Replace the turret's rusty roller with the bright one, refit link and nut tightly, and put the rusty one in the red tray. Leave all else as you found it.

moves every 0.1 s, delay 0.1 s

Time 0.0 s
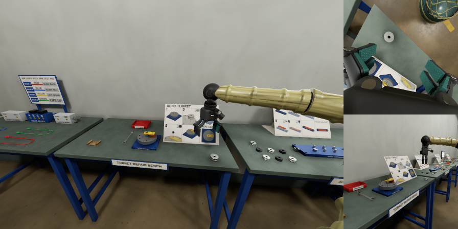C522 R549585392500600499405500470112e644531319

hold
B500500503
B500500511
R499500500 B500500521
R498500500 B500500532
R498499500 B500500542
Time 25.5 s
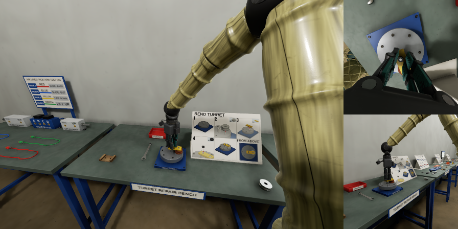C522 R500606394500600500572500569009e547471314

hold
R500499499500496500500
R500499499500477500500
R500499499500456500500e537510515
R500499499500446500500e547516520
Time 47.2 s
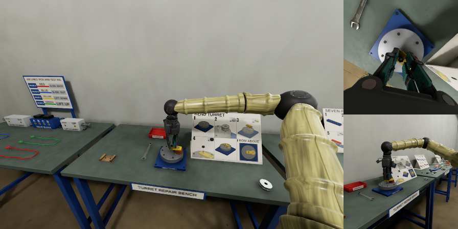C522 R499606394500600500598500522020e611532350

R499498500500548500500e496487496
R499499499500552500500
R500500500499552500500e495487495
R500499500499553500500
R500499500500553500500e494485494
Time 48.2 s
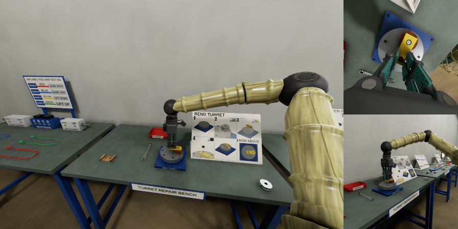C522 R500605394501600500490500401020e604516345

R499500499500555501500e489480491
R499499500500555501500
R500500500499555500500e485478489
R500499499499555500500e484478489
R499499499500555500500
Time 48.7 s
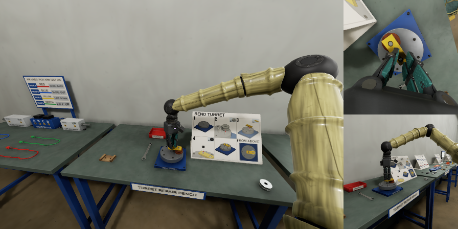C522 R500605394500600499406500467020e596502338

R500499500500555500500e479474486
R499500500500555500500
R500500500500555500500e475475484
R500500499500555500500
R500499499500554500500e470475483
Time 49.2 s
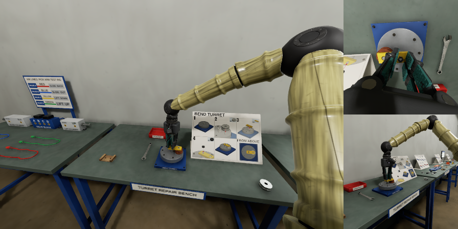C522 R500605394500600500417500555020e586491332

R499499500500555500500
R499500500500555500500e463477481
R500500500500555500500
R500500500500555501500e459480480
R500499500500554500500
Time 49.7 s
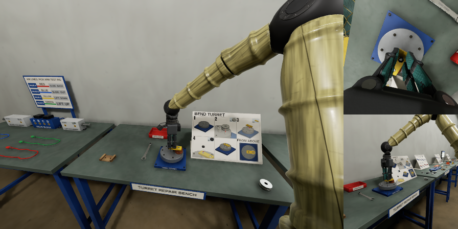C522 R500605394499600500515500599020e562476320

R500500499500554500500e455485481
R499500500500548500500
R500499500500528500500
hold
hold
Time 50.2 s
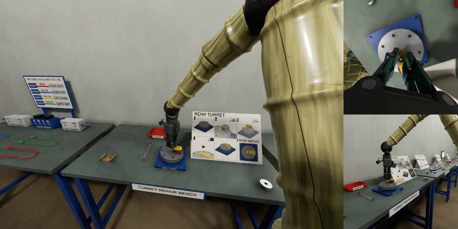C522 R500605394500600500572500569020e546471313

R500501499500499500480
hold
hold
hold
R500499499500494500500e508502503
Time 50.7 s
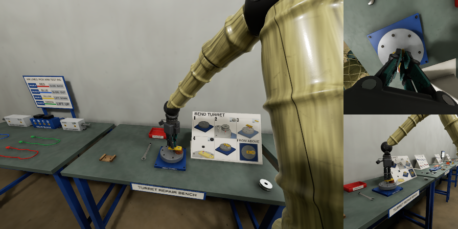C522 R500605394500600500572500569008e546471313

R500499499500474500500
R500499499500456500500e539510516
R500499499500449500500
R500499499500448500500e546518521
R499499499500448500500
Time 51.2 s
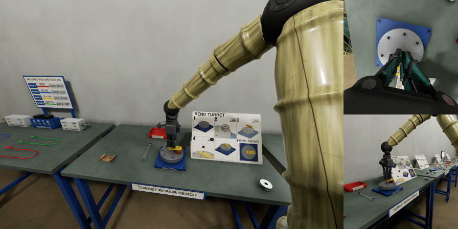C522 R500605394501600501507499600008e563476320

R499498499499447501500e544523521
R499498499499447501500e542525521
R499498499500448500500e538526520
R499498499500448500500
R499498499499448500500e532527517
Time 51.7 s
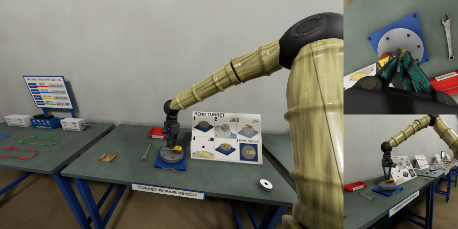C522 R500605394500600500428500569008e580486328

R499498499500448500500
R500498499500448501500e527527515
R500498499500448501500
R500498499499448500500e522526514
R499498499500448500500
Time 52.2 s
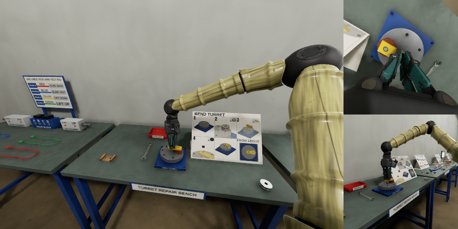C522 R500605394500600500405500470008e596502338

R499498499500448500500e517524512
R499498499500448500500
R500500500500448500500e513522510
R500500500500448500500
R500499500500448500500e510520509
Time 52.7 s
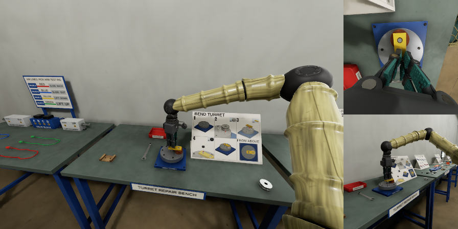C522 R500605394500600500462500407008e602511342

R499498499501448499500
R499500500501448499500e508518508
R500499499500449500500
R500499500500455500500e507516506
R500499500500474500500
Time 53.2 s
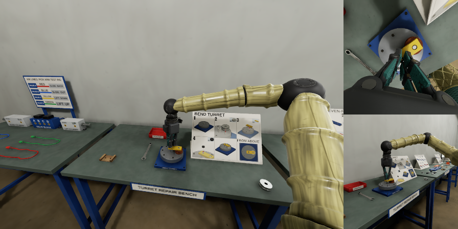C522 R500604394500600500554500416008e607521346

R499500499500491500500
R499500499
hold
R500499500
R500496500
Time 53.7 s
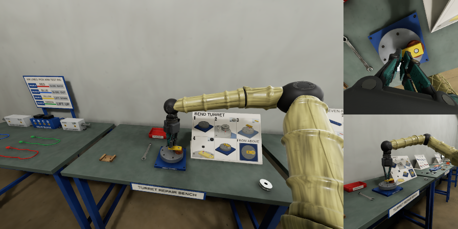C522 R499604394500600500566500425008e608523347

R498492499500501500500
R495486497500503500500
R488484495500505500500
R476488490500506500500
R465496485500508500500e471487507
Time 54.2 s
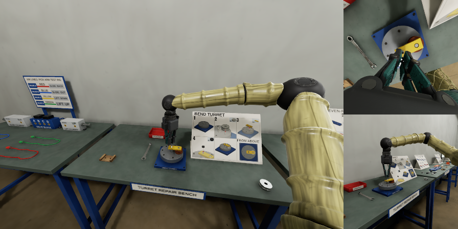C522 R496599392500600500562500421008e606520347

R458506483500510500500e465490511
R457515482500510500500e462492512
R458522482500510500500e460494512
R460526483500511501500e461497512
R463531484500511501500e462500512
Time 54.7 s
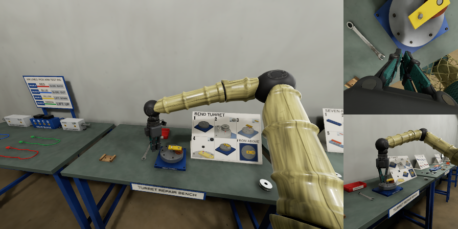C522 R472607383501600500545500411008e583514353

R467534486500510501500e464503512
R474537489500510501500e468507511
R481536492500509501500e475508510
R490529495500506501500
R497520498500504501500
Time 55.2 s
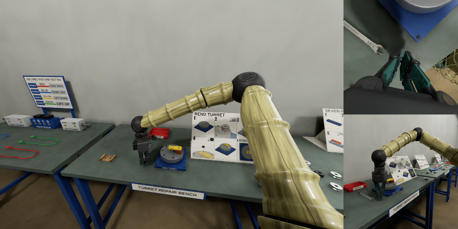C522 R460625378501600500530500404008e567517359

R500512499
R500507500500500500518
hold
R500501501500500500500
R500500500
